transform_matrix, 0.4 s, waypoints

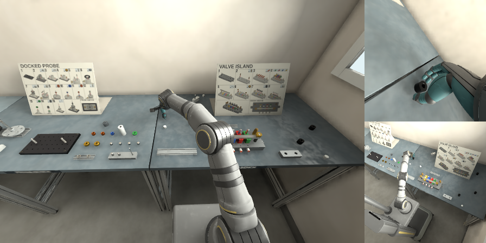R 635 249 21, 0 0 -100, 97 25 0, 39, tips 13 13 105, 18 65 105, 3 65 105. Base. Camera 22 157 551, 72 -2 -70, -3 -100 0
matrix: -0.249 0.968 0.004 0.635 0.968 0.249 -0.003 0.249 -0.004 0.004 -1.000 0.021; gripper: 0.039; thumb: 0.013 0.013 0.105; index: 0.018 0.065 0.105; middle: 0.003 0.065 0.105
base: 0.000 0.000 0.000

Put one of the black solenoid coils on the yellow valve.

matrix: -0.249 0.969 0.004 0.635 0.969 0.249 -0.003 0.249 -0.004 0.003 -1.000 0.021; gripper: 0.025; thumb: 0.013 0.022 0.105; index: 0.018 0.057 0.105; middle: 0.003 0.058 0.105
